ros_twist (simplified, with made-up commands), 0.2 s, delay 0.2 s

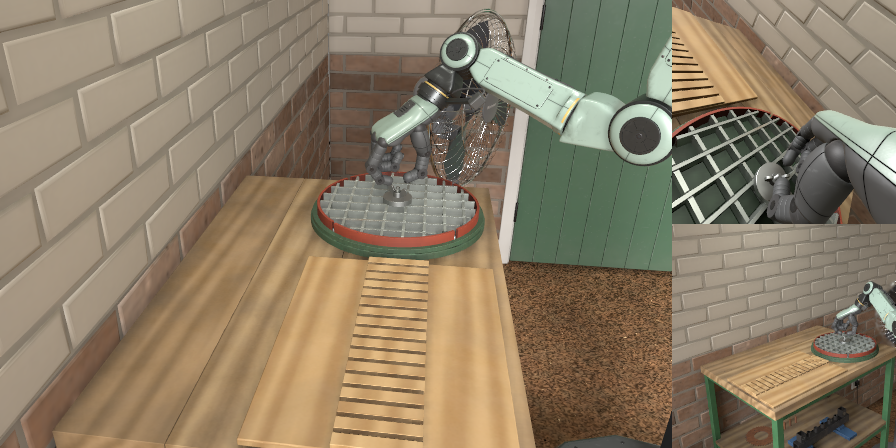R 486 -316 64, 0 0 -100, 100 7 0, 9, tips 22 36 129, 24 76 131, 8 52 90, -13 48 80. Base. Camera 776 733 514, -14 -88 -44, -99 16 -1

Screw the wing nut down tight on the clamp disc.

twist: {linear: {x: -0.005, y: 0.000, z: -0.006}, angular: {x: 0.00, y: 0.00, z: 0.00}}
gripper: {position: 0.007}
thumb: {thumb_x: 0.000, thumb_y: 0.000, thumb_z: 0.000}
index: {index_x: 0.000, index_y: 0.000, index_z: 0.000}
middle: {middle_x: 0.000, middle_y: -0.005, middle_z: 0.002}
ring: {ring_x: 0.000, ring_y: 0.000, ring_z: 0.006}
cmd_vel: {linear: {x: 0.000, y: 0.000}, angular: {z: 0.00}}
